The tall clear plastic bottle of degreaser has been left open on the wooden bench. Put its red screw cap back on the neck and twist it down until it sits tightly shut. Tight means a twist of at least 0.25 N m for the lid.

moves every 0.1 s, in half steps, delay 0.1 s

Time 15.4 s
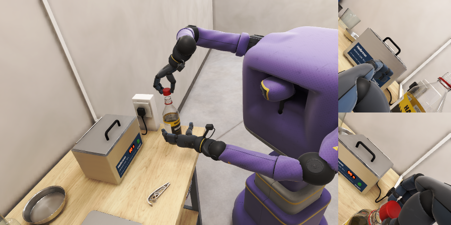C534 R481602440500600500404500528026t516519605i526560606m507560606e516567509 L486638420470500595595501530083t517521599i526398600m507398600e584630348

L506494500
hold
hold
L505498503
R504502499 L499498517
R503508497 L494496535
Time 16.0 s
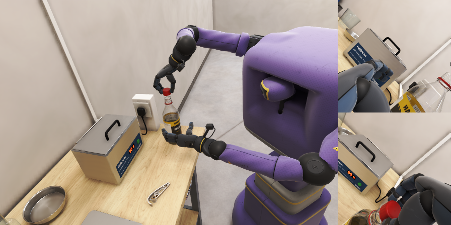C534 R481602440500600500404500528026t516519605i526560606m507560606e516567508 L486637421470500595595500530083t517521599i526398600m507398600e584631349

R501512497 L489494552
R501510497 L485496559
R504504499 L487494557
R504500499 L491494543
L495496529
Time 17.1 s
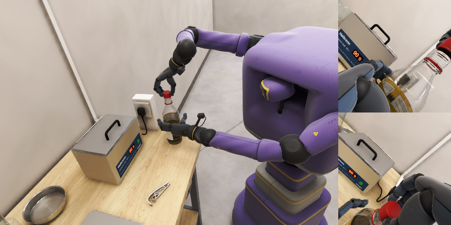C534 R481605440500600500404500529026t516519605i526560606m507560606e516568508 L481637438470500595595500530083t517521599i526398600m507398600e578628366

Li500512505m500512505
Li500512503m500512503
Lt500488502i500510501m500510501
Li500513500m500513500
Li500499500m500499500
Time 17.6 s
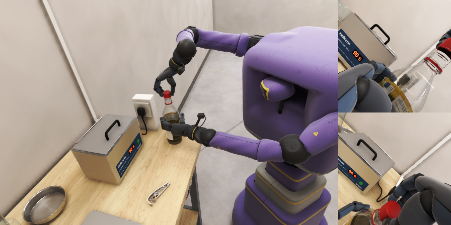C534 R481605440500600500404500528026t516519605i526560606m507560606e516568508 L481637438470500595595500530074t517505605i526415606m507415606e578628366

Lt500499500i500501500m500500501
Lt501486502i500509501m500505501
Lt501474500i500521499m500512500
Lt502464498i500527497m500515500
hold
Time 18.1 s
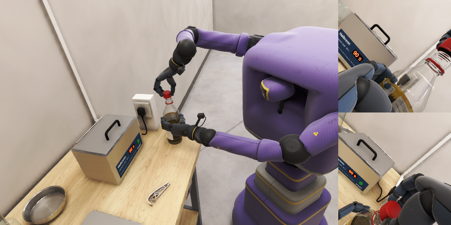C534 R481605440500600500404500529026t516519605i526560606m507560606e516568508 L481637438470500595595500530066t517499606i526418607m507418607e578628366

Lt502466496i500526496m500515499
hold
Lt501467496
hold
hold
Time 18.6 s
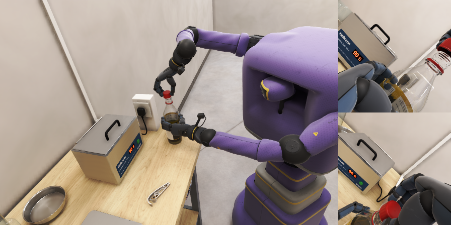C534 R481605440500600500404500529026t516519605i526560606m507560606e516568508 L481637438470500595595500530063t517498606i526419607m507419607e578628366

hold
hold
hold
R508496498
R510498499
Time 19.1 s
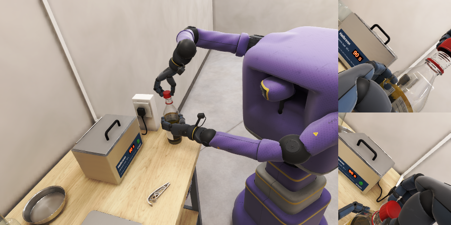C534 R481605440500600500404500529026t516519605i526560606m507560606e516568508 L481637438470500595595500530063t517498606i526419607m507419607e578628366

R508506499
R506512500
R504516499
R504518499
R504516499
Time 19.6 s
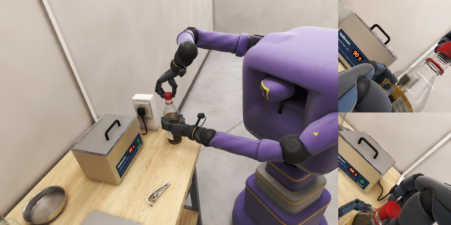C534 R482608440500600500404500529026t516519605i526560606m507560606e515570509 L481637438470500595595500530063t517498606i526419607m507419607e578628366

R504512499
R504506499
Rt503527491i500481492m500489497
Rt504530489i500479490m500488496
Rt504532488i500478490
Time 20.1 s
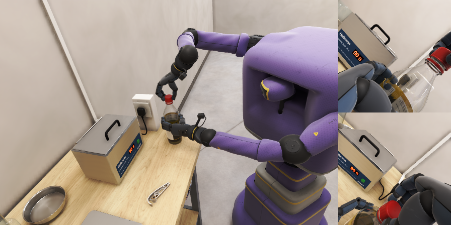C534 R482610440499600500404499528025t516519605i526560606m507560606e515570509 L481637438470500595595500530063t517498606i526419607m507419607e578628366

R504502499499508498500
R504502499499542498500e496474459
R505502496499578498500e499442429
R505502496500596500500e506428412
R506502498500600500500e513432408
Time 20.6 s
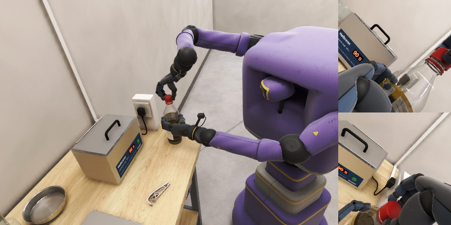C534 R482610439500600499422500563025t515519605i526560606m507560606e516560497 L481637438470500595595500530063t517498606i526419607m507419607e578628366

R504500501500600500500e517444409
R504500499500600500500e508480420
R504500499500602500500e504498427
R504500499500602500500
R504498499498602501500e497520451
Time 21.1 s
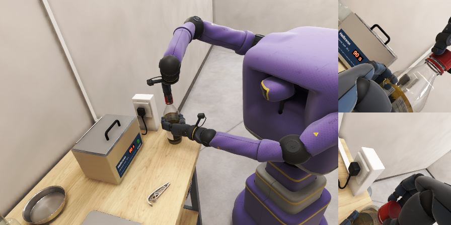C534 R482610440500600500505500600025t515519605i526560606m507560606e518554478 L481637438470500595595500530063t517498606i526419607m507419607e578628366

R504498499498600501500e499516456
R504498499500598500500e500518466
R504498499500598500500e496522482
R504498499499600503500t506529490i500480492m500489497
R504498499499594503500t506526492i500482493m500490497e483528526
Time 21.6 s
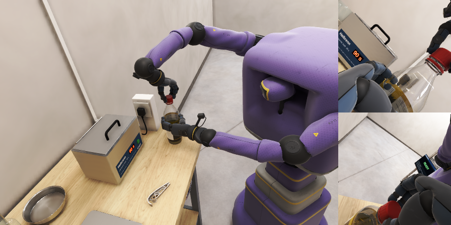C534 R482611439500600500584500554025t515519605i526560606m507560606e517558473 L481637438470500595595500530063t517498606i526419607m507419607e578628366

R504498501500558500500t505523494i500484494m500492498
hold
R504498499500502500500t504525492i500483493m500491497
Rt504527491i500482493
Rt504528491i500481492m500490497
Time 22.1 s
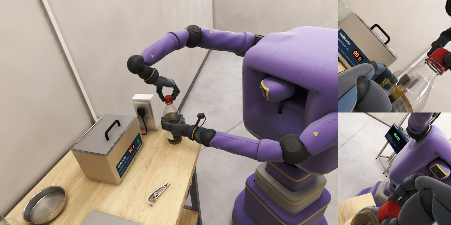C534 R482611439500600500598500522026t517519606i526560606m507560606e516560476 L481637438470500595595500530063t517498606i526419607m507419607e578628366

Rt503522494i500485495m500492498
Rt501507499i500495499m500497500
Rt500499500i500501500m500501500
Rt500497500i500503500m500503500
Rt500495500i500505500m500505500
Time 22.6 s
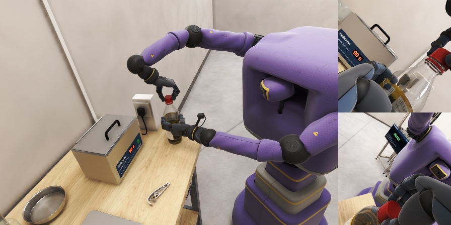C534 R482611439500600500598500522029t516517606i526561607m507561607e516560476 L481637438470500595595500530063t517498606i526419607m507419607e578628366

Ri500505500m500505500
Rt500498500i500504500m500502500
Ri500501500
R506496500500494500500t500501500
R506496498500458500500e505496471
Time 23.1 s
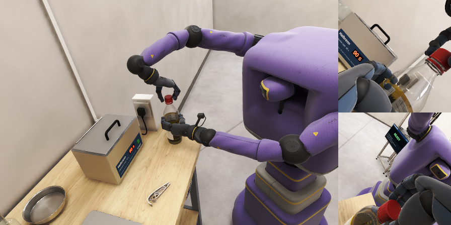C534 R482611439500600500597500523037t516513606i526566607m507566607e516560476 L481637438470500595595500530063t517498606i526419607m507419607e578628366

R506496498501420502500e513482460
R506496498503404501500
R504496501502402499500e514474485
R504496501500400500500
R504496501500400500500
